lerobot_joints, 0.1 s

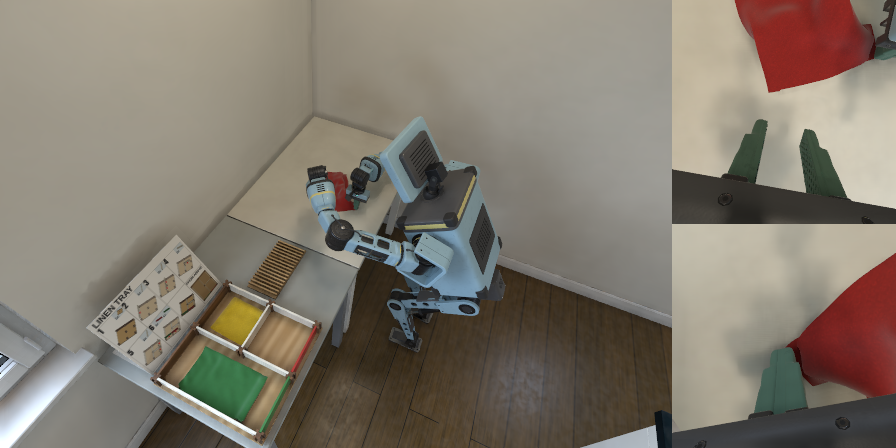R joints 118 21 -80 101 85 -98 -14, 489 -50 821, 0 0 -100, 100 5 0, 0. L joints 138 23 -92 72 -71 84 -41, 620 87 939, 4 -26 -97, -100 0 -4, 33. Torso joints 285. Base. Camera 46 1141 2191, 27 -58 -77, -89 -46 4
{"right_j1.pos": 118.0, "right_j2.pos": 21.1, "right_j3.pos": -80.5, "right_j4.pos": 101.4, "right_j5.pos": 85.3, "right_j6.pos": -98.1, "right_j7.pos": -13.6, "right_grip.pos": 0, "left_j1.pos": 138.4, "left_j2.pos": 22.9, "left_j3.pos": -91.7, "left_j4.pos": 71.9, "left_j5.pos": -70.9, "left_j6.pos": 84.5, "left_j7.pos": -40.7, "left_grip.pos": 30, "t1.pos": 284.7, "forward.pos": 0.0, "left.pos": 0.0, "turn_left.pos": 0.0}

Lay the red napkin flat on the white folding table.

{"right_j1.pos": 117.9, "right_j2.pos": 21.4, "right_j3.pos": -80.5, "right_j4.pos": 102.2, "right_j5.pos": 85.2, "right_j6.pos": -98.1, "right_j7.pos": -13.0, "right_grip.pos": 0, "left_j1.pos": 138.4, "left_j2.pos": 22.8, "left_j3.pos": -91.7, "left_j4.pos": 71.9, "left_j5.pos": -70.9, "left_j6.pos": 84.5, "left_j7.pos": -40.7, "left_grip.pos": 29, "t1.pos": 284.7, "forward.pos": -0.1, "left.pos": 0.0, "turn_left.pos": 0.0}
